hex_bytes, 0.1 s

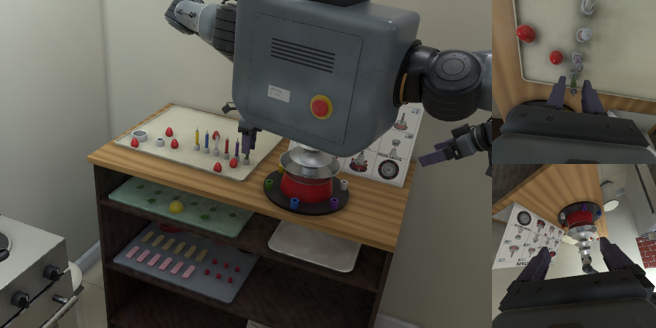R 542 591 1178, -58 64 50, -65 0 -76, 94. L 65 792 1534, 0 100 0, 41 0 91, 32. Base. Camera 861, 4 49 87, 100 -7 0

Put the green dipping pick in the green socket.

800800800800800800000800800800800800800FEE800800800
